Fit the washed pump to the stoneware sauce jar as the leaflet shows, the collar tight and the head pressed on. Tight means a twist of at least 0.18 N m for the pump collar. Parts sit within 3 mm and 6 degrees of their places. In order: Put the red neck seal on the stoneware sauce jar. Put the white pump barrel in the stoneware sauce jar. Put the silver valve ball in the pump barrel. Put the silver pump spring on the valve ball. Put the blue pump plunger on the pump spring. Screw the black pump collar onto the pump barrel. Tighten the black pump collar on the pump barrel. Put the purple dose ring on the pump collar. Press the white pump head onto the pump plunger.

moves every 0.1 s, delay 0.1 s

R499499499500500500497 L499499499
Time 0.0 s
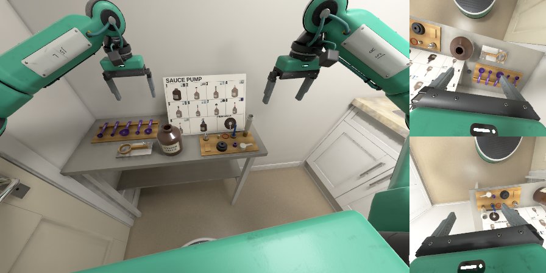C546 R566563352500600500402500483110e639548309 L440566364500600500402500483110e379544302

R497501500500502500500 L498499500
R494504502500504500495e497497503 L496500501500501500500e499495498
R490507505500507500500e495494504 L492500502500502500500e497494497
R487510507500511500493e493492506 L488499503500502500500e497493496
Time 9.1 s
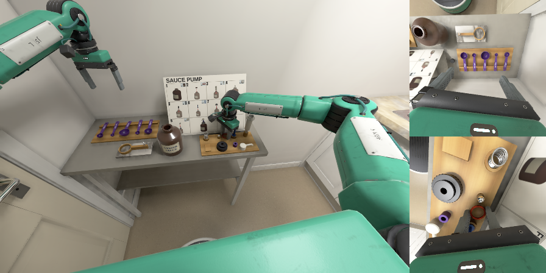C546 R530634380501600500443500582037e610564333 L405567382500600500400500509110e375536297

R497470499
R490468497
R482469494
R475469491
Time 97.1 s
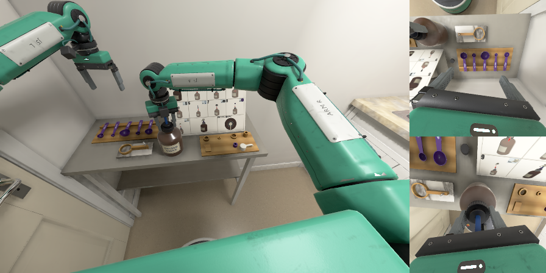C546 R462602362500600500593500538054e553539343 L405568382500600500400500509110e375537297

R502501499500546499500
R502501499500546499500
R502501499500546500500
R502501499500547500500
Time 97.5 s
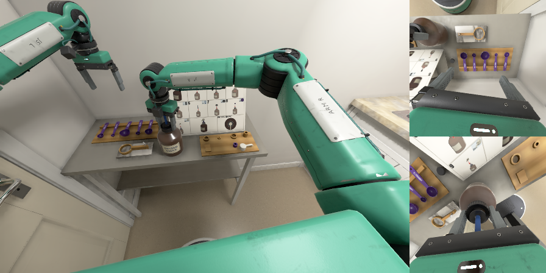C546 R462602362500600500592500461054e553537342 L405568382500600500400500509110e375537297

R502501499500547500500
R502501499500546500500
R502501499500545500500
R501501499500537500500
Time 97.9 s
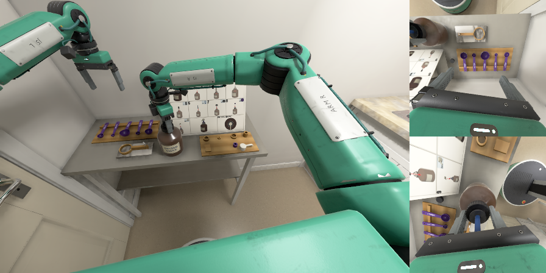C546 R462602362500600500552500415054e552534342 L405568382500600500400500509110e375537297

R501501499500526500500
R501501499500515500500
hold
hold
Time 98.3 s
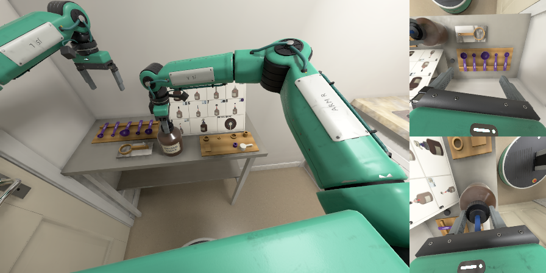C546 R462602362500600500513500401054e552532341 L405568382500600500400500509110e375537297

R501499499
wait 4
R501499499500500500514
R501499499500500500511
hold
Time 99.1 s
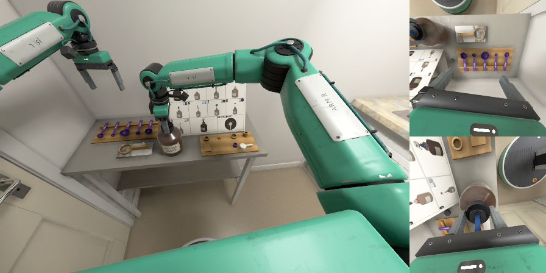C546 R462602362500600500512500401064e552532341 L405568382500600500400500509110e375537297

hold
R502500499500494500500
R502501499500483500500
R501501499500469500500
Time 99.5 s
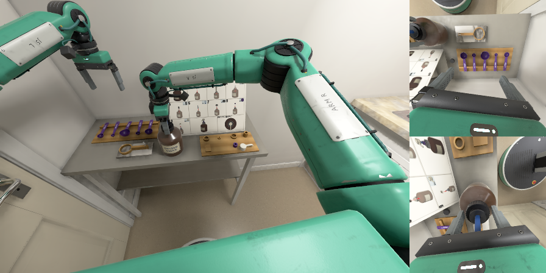C546 R462602362500600500516500401065e552532341 L405568382500600500400500509110e375537297

R501500500500456500500
R502499500500448500500
R502499499500446500500
R501499499500446500500
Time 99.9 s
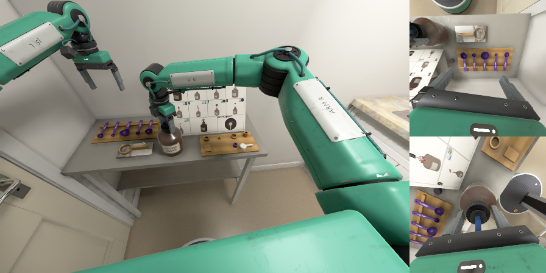C546 R462603362500600500570500429065e552536342 L405568382500600500400500509110e375537297

R501499499500446500500
R501499499500446500500
R501499499500446500500
R501499499500447500500
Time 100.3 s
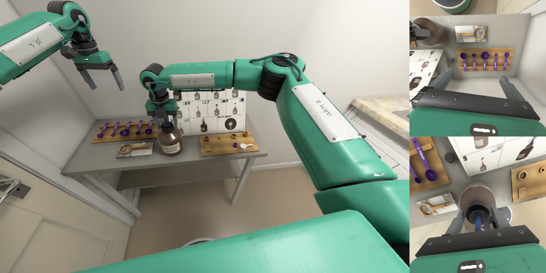C546 R462603362501600500599499513065e553540343 L405568382500600500400500509110e375537297

R501499499500447501500
R501499499500446501500
R501499499500446500500
R501500499500447500500
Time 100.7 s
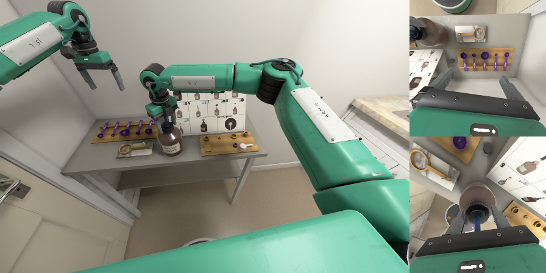C546 R462603362500600500566500575065e553543343 L405568382500600500400500509110e375537297

R501500498500446500500e500503500
R501499498500446500500
R501498499500446500500
R501499499500446500500
